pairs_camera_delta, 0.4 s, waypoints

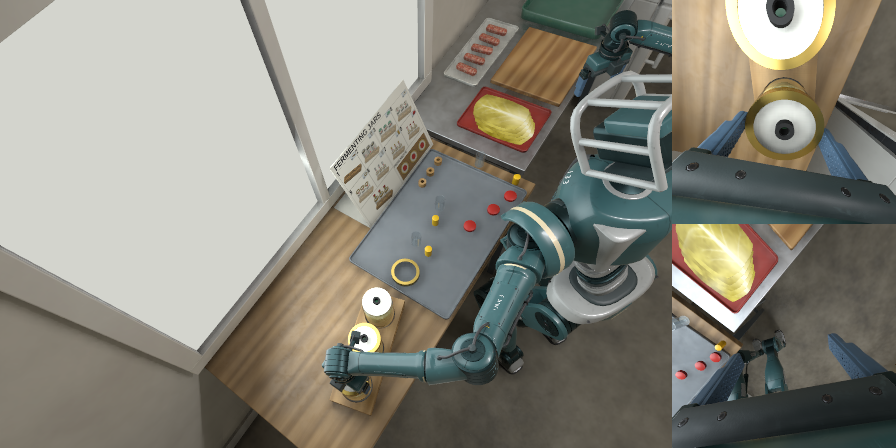R 792 -423 1371, 16 47 87, 93 -37 3, 110. L 39 415 1209, 16 47 87, 81 44 -39, 91. Base. Camera 1400, -16 -47 -87

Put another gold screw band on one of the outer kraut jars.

R: position x=+0 y=+0 z=-1 | L: position x=+0 y=-1 z=+3 rotation rx=+6.5 ry=+18.9 rz=+34.4 grip=-9 | base forward=+0 left=+0 turn_left=+0.0
